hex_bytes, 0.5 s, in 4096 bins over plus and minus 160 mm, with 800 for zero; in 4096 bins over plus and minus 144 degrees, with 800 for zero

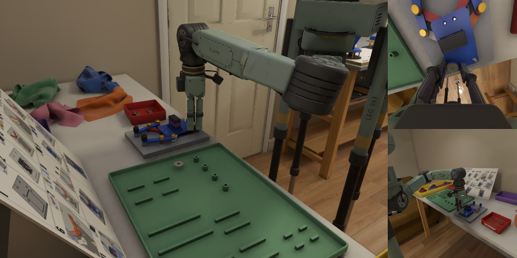R 1 384 809, 0 100 0, -19 0 98, 33. Camera 436, 0 45 89, 100 -1 0

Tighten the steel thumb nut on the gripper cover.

8038038027FE8004ACBA4
